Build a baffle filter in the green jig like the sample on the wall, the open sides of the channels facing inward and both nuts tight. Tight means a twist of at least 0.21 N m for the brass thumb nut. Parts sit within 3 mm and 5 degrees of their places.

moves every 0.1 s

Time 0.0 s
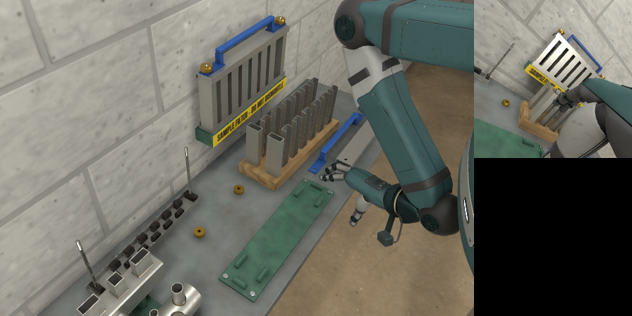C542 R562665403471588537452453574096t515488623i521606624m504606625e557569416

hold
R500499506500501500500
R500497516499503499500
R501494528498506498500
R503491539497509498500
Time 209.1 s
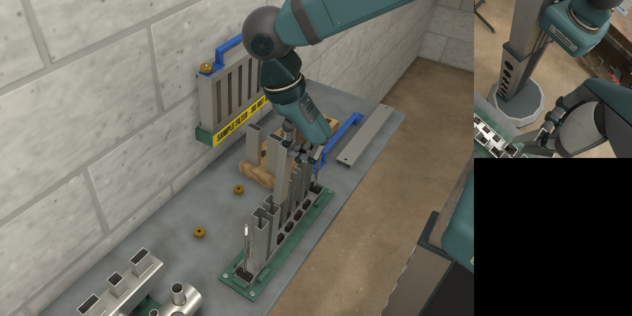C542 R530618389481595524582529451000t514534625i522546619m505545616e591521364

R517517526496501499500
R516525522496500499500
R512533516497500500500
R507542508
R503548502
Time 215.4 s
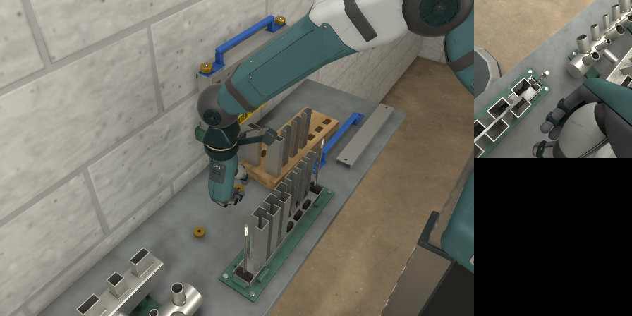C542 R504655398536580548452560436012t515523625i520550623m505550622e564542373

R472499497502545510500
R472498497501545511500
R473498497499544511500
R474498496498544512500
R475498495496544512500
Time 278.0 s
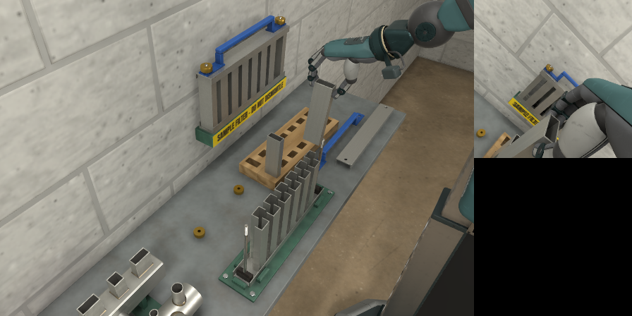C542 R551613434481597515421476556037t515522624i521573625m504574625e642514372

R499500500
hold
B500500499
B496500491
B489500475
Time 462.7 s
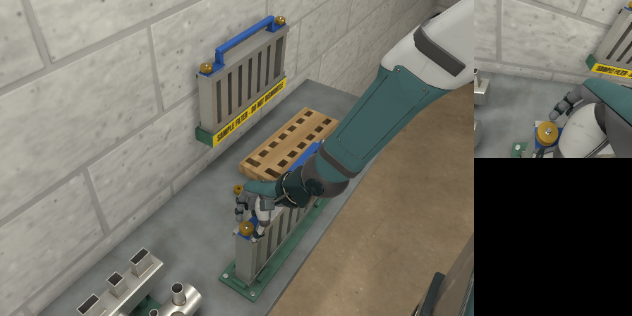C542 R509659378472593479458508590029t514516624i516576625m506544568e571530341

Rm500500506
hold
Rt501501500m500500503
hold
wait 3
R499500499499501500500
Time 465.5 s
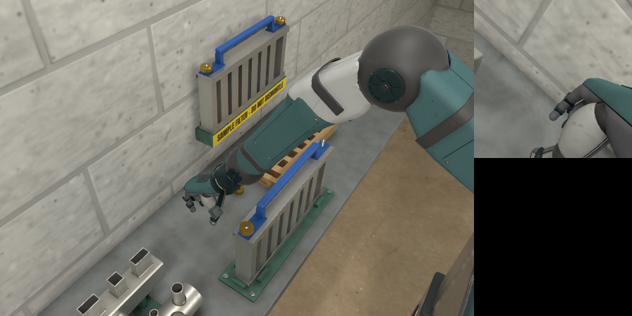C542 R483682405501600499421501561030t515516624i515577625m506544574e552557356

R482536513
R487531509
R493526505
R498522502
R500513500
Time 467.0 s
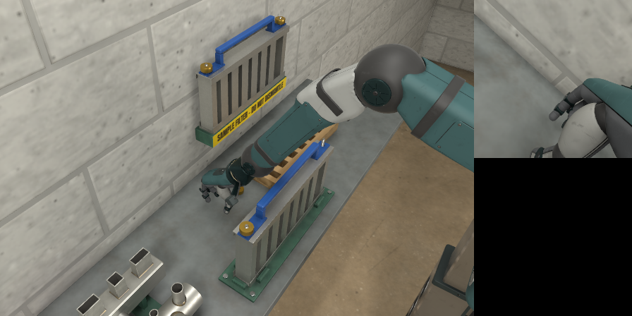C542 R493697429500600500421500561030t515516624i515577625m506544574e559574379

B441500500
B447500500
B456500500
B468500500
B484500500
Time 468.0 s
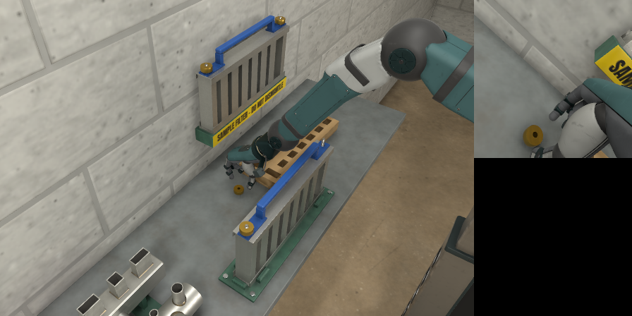C542 R507697448500600500421500561030t515516624i515577625m506544574e574574400

hold
hold
hold
R500508500
R499515499
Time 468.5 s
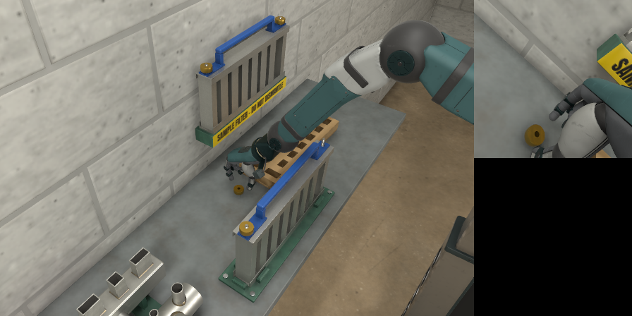C542 R507699448500600500421500561030t515516624i515577625m506544574e574575400

R499519499
R499518499500500500500
R500511500
R500504500
hold
hold
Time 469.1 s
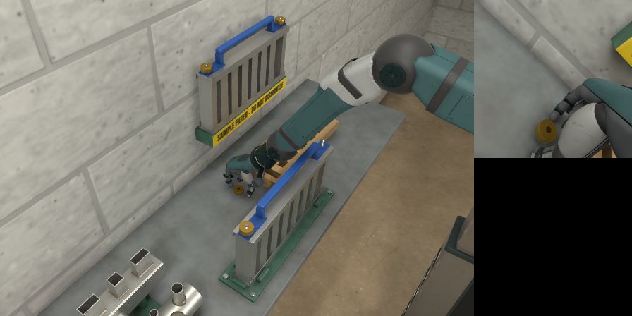C542 R506705448500600500421500561030t515516624i515577625m506544574e573581401

Rt500506500i499494500
Rt500512500i499488500
Rt500512500i500488500
Rt501503500i501497500
Rt500506499i501493498m500500498
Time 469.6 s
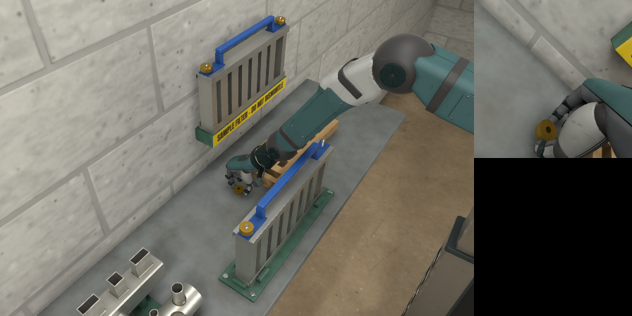C542 R506705448500600500421500561015t515526624i515567626m506544574e573581401

Rt501511497i502488496m500500497
Rt501512497i502488497m500500497
Rt501512497i501489497m500500497
Rm500500497
Rm500500497
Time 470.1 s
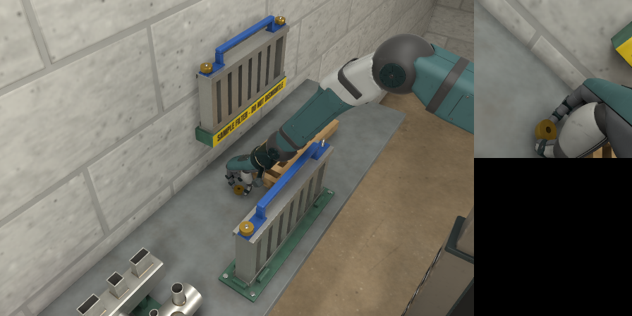C542 R506705448500600500421500561012t515528624i515565625m506544569e573581401

Rm500500497
R499498500
R496492502m500500497
R494484505
R494475505m500500497
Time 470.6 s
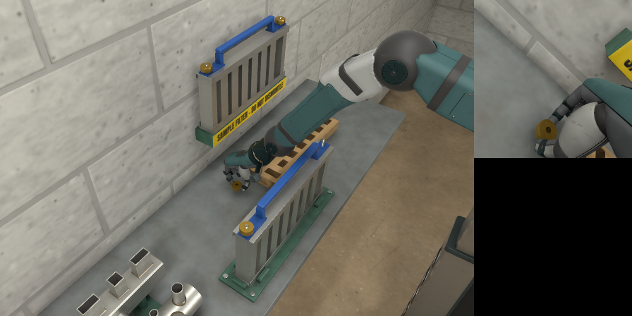C542 R505700449500600500421500561012t515528624i515565625m506544565e573579401

R497469503
R503466501
R509466501500501500500
R519469502500502500500
R529471502500503500500
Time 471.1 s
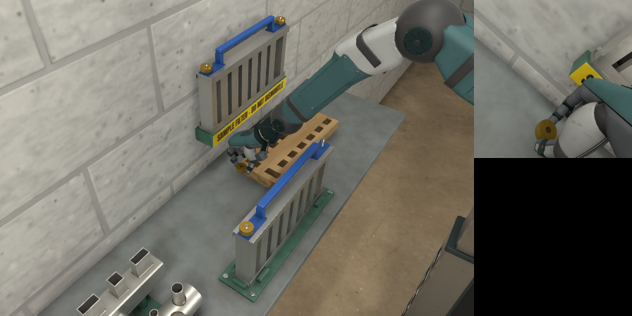C542 R510684450500600500422499563012t515528624i515565625m506544563e578565399

R537471502500504500500
R541470502499505499500
R542470501499506499500
R542470500499505499500
R543470498500505499500
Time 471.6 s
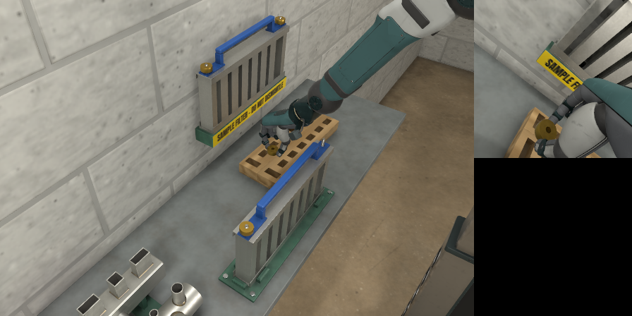C542 R530668450500600500428500570012t515528624i515565625m506544563e590547396

R543469497500505500500
R542468496500506500500
R542469496499506499500
R540471495499505499500
R536472494500504499500
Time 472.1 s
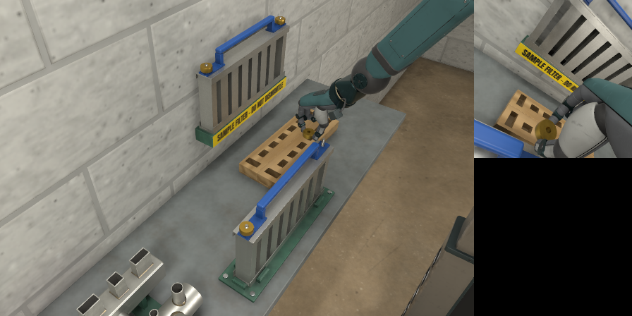C542 R549654448499600500435499576012t515528624i515565625m506544563e606531388

R530477494500504499500
R522483496
R512491498499502499500
R504497500
R501500501
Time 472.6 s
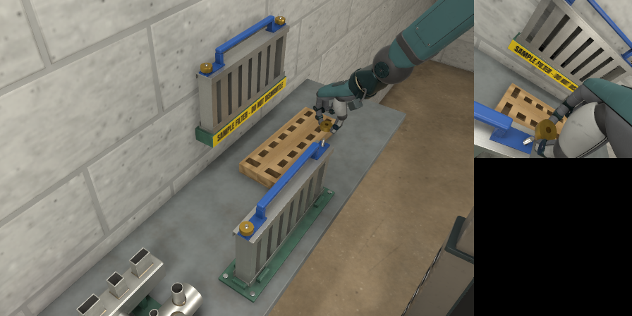C542 R559646446500600500438500579012t515528624i515565625m506544563e614525382

hold
hold
hold
R500505500
R500511500
R500513500
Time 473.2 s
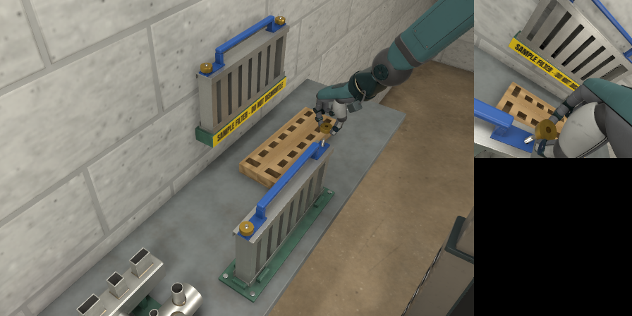C542 R559649446500600500438500579012t515528624i515565625m506544563e612526384

R500512501
R500508500
hold
hold
hold
R500501500
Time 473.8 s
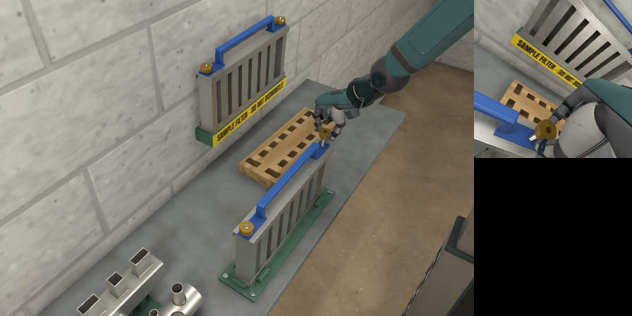C542 R559652446500600500438500579012t515528624i515565625m506544563e611527386

R500503500
R500505500
R500505500
R500505500
R500505500
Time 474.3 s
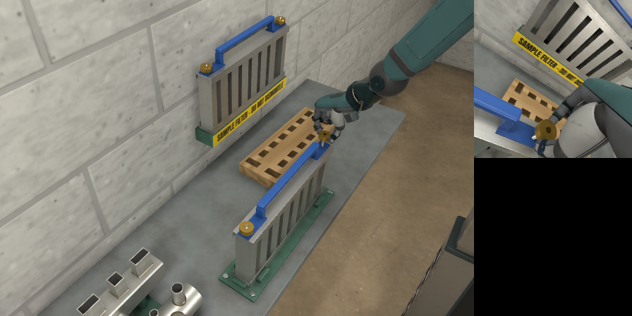C542 R559654446500600500438500579012t515528624i515565625m506544563e610528387

R500506500
R500506500
R500506500
R500505500
R500505500
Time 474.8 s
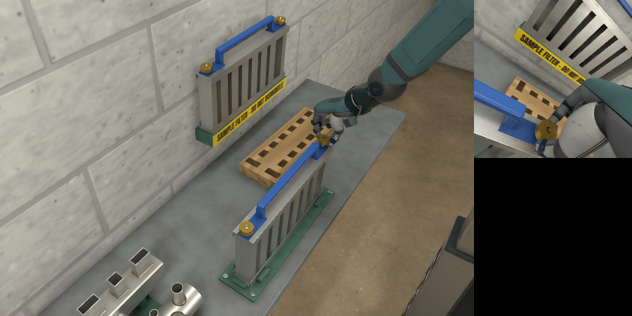C542 R559657446500600500438500579012t515528624i515565625m506544563e608530389

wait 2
R500501499
hold
Rt501513497i502487497
Rt500502499i500498499m500500502
Rt500495500i500505500m500500503
Rt497495500i504504500
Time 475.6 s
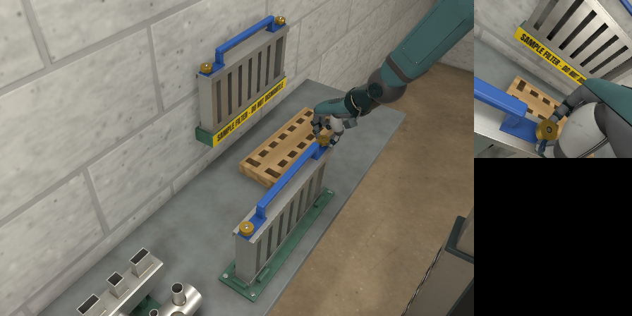C542 R559658446500600500438500579014t514527624i515568625m506544565e608530389

Rt490498500i510501500m500500502
Rt485504500i514495500m500500502
Rt486508500i513492500m500500502
Rt493509500i506492499m500500502
Rt503511499i499490498
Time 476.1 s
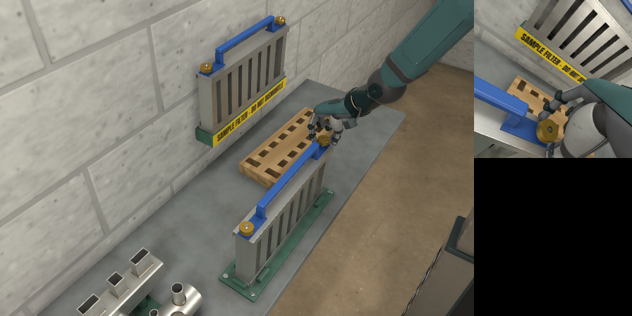C542 R559658446500600500438500579008t498530624i531562625m506544568e608530389

Rt509513499i493487497
Rt510513498i492486496m500500501
Rt511507500i493489497
Rt512507499i494490496
Ri494490495
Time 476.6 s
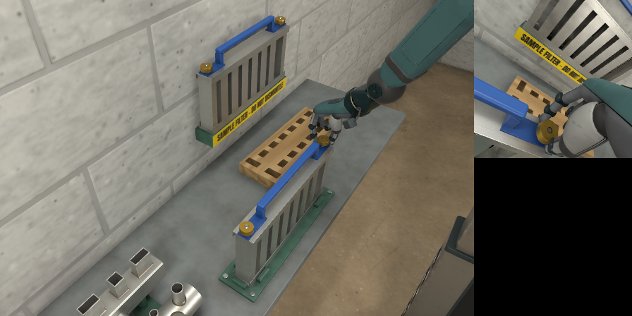C542 R559658446500600500438500579004t502534624i528561625m506544569e608530389

Rt512509497i493489495
Rt513510496i493489495
Rt513511496i493488495m500500501
Rt512512496
Rt511514496i497486496
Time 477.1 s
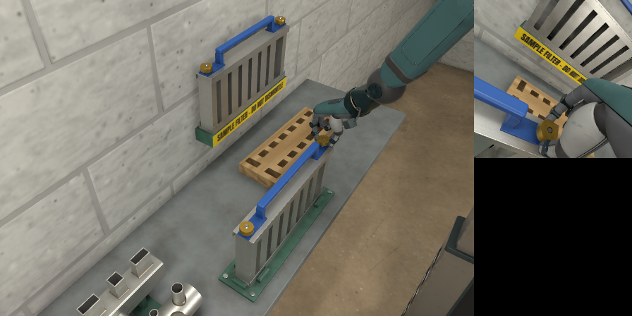C542 R559658446500600500438500579012t511528624i518566625m506544570e608531389

Ri499486496
Rt503498500i498502500
Rt501495500i499504500
Rt499496500i501503500
Rt493498500i507501500
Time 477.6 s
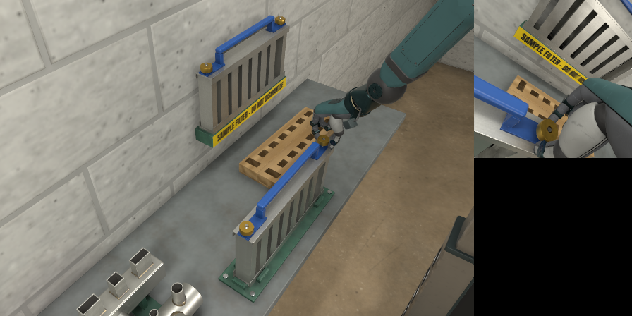C542 R559658446500600500438500579018t514524624i516570625m506544570e608530389

Rt487503500i512497500
Rt485507500i514493500
Rt490509499i510492499
Rt499510499i502491498
Rt507512499i495488497
